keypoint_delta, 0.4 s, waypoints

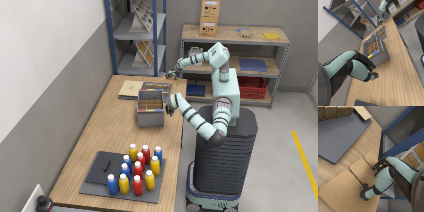R 96 1305 2154, 0 100 0, -93 0 37, 33, tips 14 9 91, 12 71 92, 6 37 63. L 56 1025 1297, -4 100 5, 38 6 -92, 12, tips 12 -27 105, 17 -52 105, 4 -51 106. Base. Camera 1307, -1 60 80, 100 1 0

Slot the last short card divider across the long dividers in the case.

R503502503502500496496500505t498498501i500499500m500500500 L500500501498500503501500495t500500500i500500500m500500500 B500500500
